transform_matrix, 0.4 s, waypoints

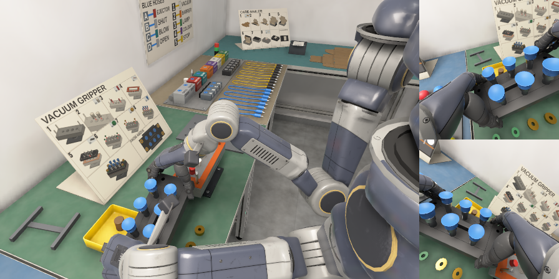R 467 10 932, 2 9 -100, 100 8 2, 91, tips 16 -6 125, 21 101 126, 4 99 126, -12 99 122, -28 96 107. L 454 162 887, 3 -47 -88, -100 -8 1, 91, tips 15 4 125, 20 -102 124, 4 -102 125, -13 -102 122, -28 -99 105. Base. Camera 194 401 1411, 32 -75 -57, -92 -40 0
right matrix: -0.083 0.996 0.017 0.467 0.992 0.081 0.093 0.010 0.092 0.024 -0.995 0.932; gripper: 0.091; thumb: 0.016 -0.006 0.125; index: 0.021 0.101 0.126; middle: 0.004 0.099 0.126; ring: -0.012 0.099 0.122; little: -0.028 0.096 0.107
left matrix: 0.075 -0.997 0.029 0.454 -0.879 -0.080 -0.469 0.162 0.470 0.010 -0.882 0.887; gripper: 0.091; thumb: 0.015 0.004 0.125; index: 0.020 -0.102 0.124; middle: 0.004 -0.102 0.125; ring: -0.013 -0.102 0.122; little: -0.028 -0.099 0.105
base: 0.000 0.000 0.000

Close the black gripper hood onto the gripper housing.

right matrix: -0.080 0.997 0.018 0.465 0.960 0.072 0.272 -0.003 0.270 0.039 -0.962 0.969; gripper: 0.077; thumb: 0.015 0.044 0.123; index: 0.020 0.071 0.129; middle: 0.005 0.081 0.126; ring: -0.011 0.090 0.123
left matrix: 0.077 -0.997 0.026 0.454 -0.949 -0.082 -0.303 0.156 0.304 -0.002 -0.953 0.952; gripper: 0.076; thumb: 0.016 -0.036 0.123; index: 0.020 -0.086 0.127; middle: 0.004 -0.086 0.125; ring: -0.013 -0.092 0.123; little: -0.027 -0.099 0.105
